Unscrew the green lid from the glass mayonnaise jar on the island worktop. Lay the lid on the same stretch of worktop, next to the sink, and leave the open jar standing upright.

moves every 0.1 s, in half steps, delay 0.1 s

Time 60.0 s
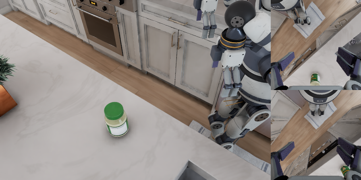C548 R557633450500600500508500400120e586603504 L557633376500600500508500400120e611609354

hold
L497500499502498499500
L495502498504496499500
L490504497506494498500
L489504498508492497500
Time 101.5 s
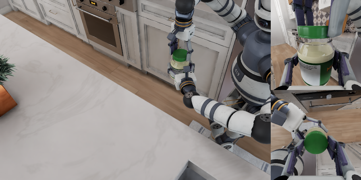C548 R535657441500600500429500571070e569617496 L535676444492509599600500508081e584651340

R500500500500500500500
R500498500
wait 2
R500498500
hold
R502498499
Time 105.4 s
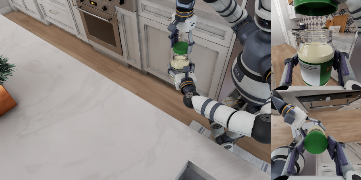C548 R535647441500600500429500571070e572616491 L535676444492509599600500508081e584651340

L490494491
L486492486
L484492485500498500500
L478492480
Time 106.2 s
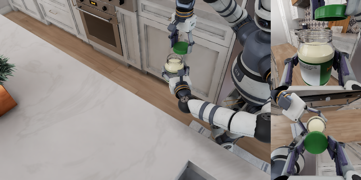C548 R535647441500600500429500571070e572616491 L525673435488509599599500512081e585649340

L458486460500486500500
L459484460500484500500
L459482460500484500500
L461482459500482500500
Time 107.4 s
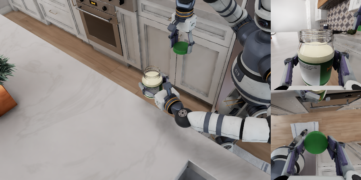C548 R535647441500600500429500571070e572616491 L500666409451509587587500549081e590648336

L459490453500478500500
L459490453500478500500
L459494453500478500500
L458496456500478500500
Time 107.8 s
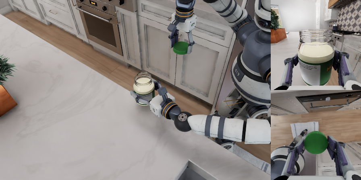C548 R535647441500600500429500571070e572616491 L491665399438509578578500563081e591648336

L458496456500480500500
L459496458500482500500
L459496458500482500500
L459498458500482500500
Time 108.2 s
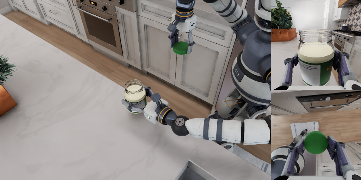C548 R535647441500600500429500571070e572616491 L481665390428509568569500573081e589648337

L459500458500484500500
L457504458500488500500
L458504460498490501500
L461506463498492501500
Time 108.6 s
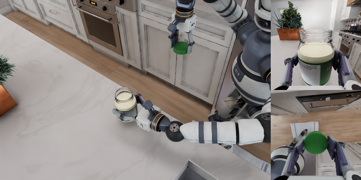C548 R535647441500600500429500571070e572616491 L472665381421509561561499579081e585650340

L467508468500494500500
L472514472500496500500
L476516477
L483518483
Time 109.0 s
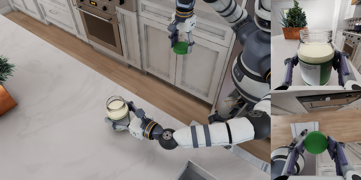C548 R535647441500600500429500571070e572616491 L465668374419509558558500581081e579652344

L490518489500498500500
L495514493
L497510497
L500506500
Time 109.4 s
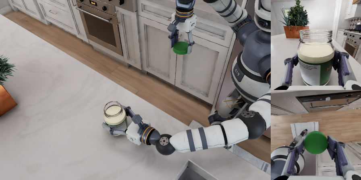C548 R535647441500600500429500571070e572616491 L463673371419509557558500582081e576657347

hold
hold
hold
hold
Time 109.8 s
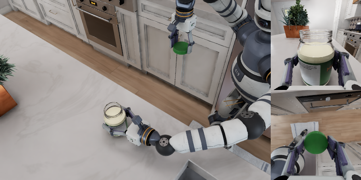C548 R535647441500600500429500571070e572616491 L463673371419509557558500582081e576657347

hold
L501498502
L501500502
L502502499
L502502499
L502502499
hold
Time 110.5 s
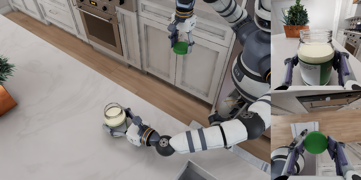C548 R535647441500600500429500571070e572616491 L463674371419509557558500582081e576658347

L503500501
L503500501
L501500502
L501500502
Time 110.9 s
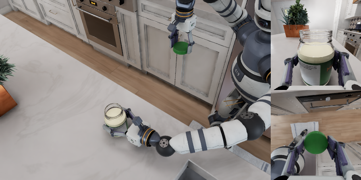C548 R535647441500600500429500571070e572616491 L463675371419509557558500582081e576658347

hold
hold
L500502500500500500539
hold
hold
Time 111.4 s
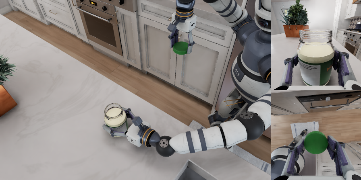C548 R535647441500600500429500571070e572616491 L463675372419509557558500582081e576658347

R500500500
hold
hold
L502496499
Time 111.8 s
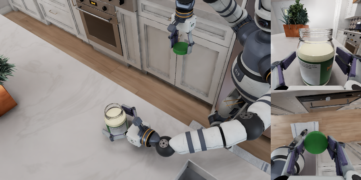C548 R535647441500600500429500571070e572616491 L463676372419509557558500582120e576658347

hold
hold
hold
R499500498497502499500 L505498496
R499500496493502498500 L511496494
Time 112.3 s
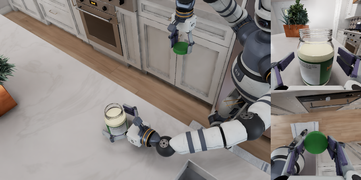C548 R535647441500600500429500571070e572616491 L463676372419509557558500582120e576658347

R498500494490504495500 L514496491
R499500492487506494500 L517496487
R497502491482506492500 L522496483
R496502489479506491500 L525494482
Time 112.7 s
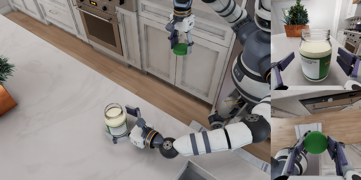C548 R535648439505599490432510573070e570617494 L467675369418509557557500582120e580657343

R493502488477508489500 L529494481
R494502485472510489500 L532492477
R494502485472512487500 L537492473
R493502486472512487500 L539490473
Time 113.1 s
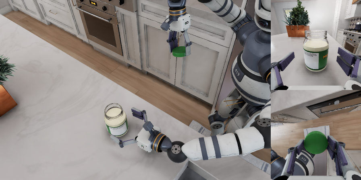C548 R534648437511596474438527574070e568619498 L473674365418509557557500582120e585655338

R492502484472510487500 L542488476e543498471
R494500483470510488500 L544484481500504500500
R494500483471510490500 L545480490502508499500
R493504486472512487500 L545482496502510499500
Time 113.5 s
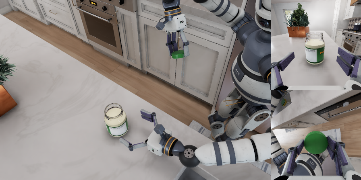C548 R532648433517587454447548570070e564622506 L482671360419509558558500581120e594654332

R493504486472512487500e481532541 L543480506501514502500
R492502484470512488500 L543480514501518502500
R492502484470510488500 L544480520502522499500
R493502486472510487500 L543478523502526499500
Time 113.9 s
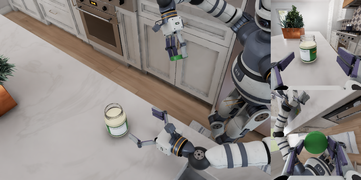C548 R531649430520574435458566563070e561629514 L491667362425508566566500575120e600653329

R493502486472510487500 L541478523503528501500
R492502484472512487500 L539478526503530501500
R493502486472512487500 L539480530503530501500
R493502488470510488500 L539482530503532501493
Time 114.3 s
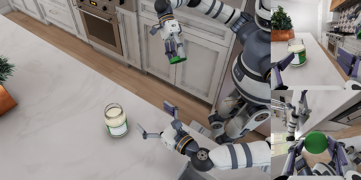C548 R529650426520555419472583549070e558637523 L501662368442506581581499559120e601651329

R493500488470510488500 L539482530503532503500
R491500486472512487500 L539482530503532503487
R492500484472510487500 L540482534503532501500
R492502484472510487500 L538482535503532501481
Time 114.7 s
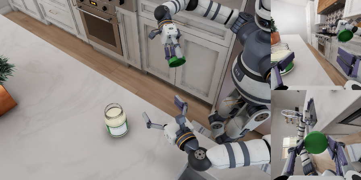C548 R527650423518537409482592534070e557643527 L508659373458504591591499542120e599651330

R493502486472510487500 L535486536503530501500
R491502488472510489500 L533488537503528501500
R492502490474510488500 L533486537503526501496
R494502489477510489500 L533482537503522501495
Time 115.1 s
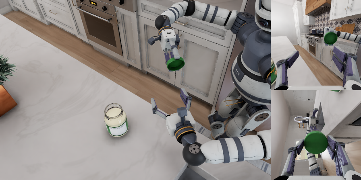C548 R526650420513517402492598516070e556653530 L516656381478502597597499522098e596650332

R495500491480508492500 L533482537503518501500
R497500491485506495500 L533484537503514501500
R498502494490504495500 L528488536501510502500
R499500496490502495500 L523490534500506500500
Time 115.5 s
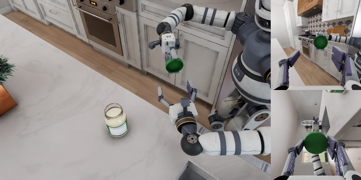C548 R525650418509504400498600503070e555661531 L523652389489500599599500511096e596648333

R497500499 L516492530500504500500
R497500499 L511494530
L508496527
L502498523
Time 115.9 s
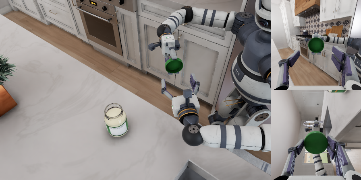C548 R524650418508500400500600500070e555664531 L526651396492500600600500508096e598647332

L500498517
L499500513
hold
hold
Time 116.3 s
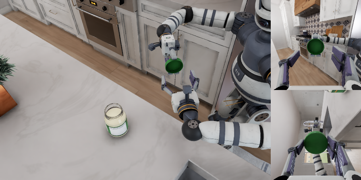C548 R524650418508500400500600500070e555663531 L526651399492500600600500508096e597646333

L500500500
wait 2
L499500503
L498500507
L499500513
L500498517
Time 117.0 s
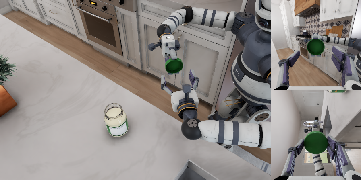C548 R524650418508500400500600500070e555663531 L526651400492500600600500508096e597646333

L499498520
L498500522500500500497
L497502527
L497500527500500500504
